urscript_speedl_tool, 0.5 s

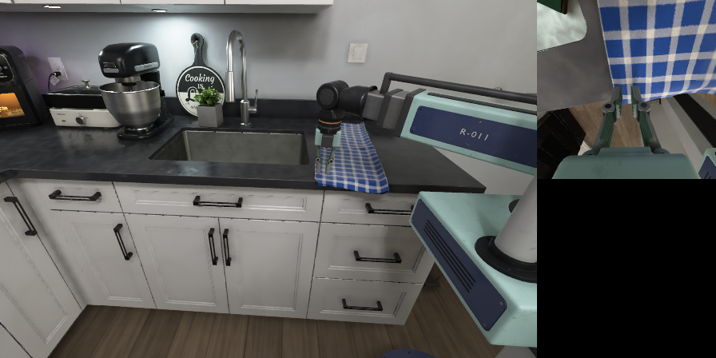R 179 366 712, 0 100 2, 97 0 -23, 14. Base. Camera 1314, 0 50 87, 100 -1 0

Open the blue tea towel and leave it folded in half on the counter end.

speedl(in_tool([-0.020, -0.031, -0.058, 0.00, 0.00, 0.00]), a=5)
rq_move(148)
set_base([0.000, 0.000, 0.000])
